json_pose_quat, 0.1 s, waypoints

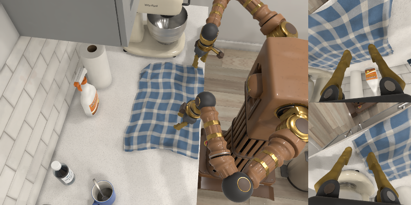R 384 -163 65, 7 -3 -100, 65 76 2, 42. L 449 190 96, 36 -7 -93, 18 98 0, 47. Camera 487 723 1118, 7 -51 -86, -99 -14 0
{"right": {"position": [0.384, -0.163, 0.065], "rotation": [0.037, 0.346, 0.937, -0.002], "gripper": 0.042}, "left": {"position": [0.449, 0.190, 0.096], "rotation": [0.184, 0.086, 0.979, -0.017], "gripper": 0.047}}

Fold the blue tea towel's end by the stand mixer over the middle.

{"right": {"position": [0.381, -0.164, 0.068], "rotation": [0.043, 0.288, 0.957, -0.004]}, "left": {"position": [0.482, 0.135, 0.109], "rotation": [0.212, 0.129, 0.968, -0.029]}}
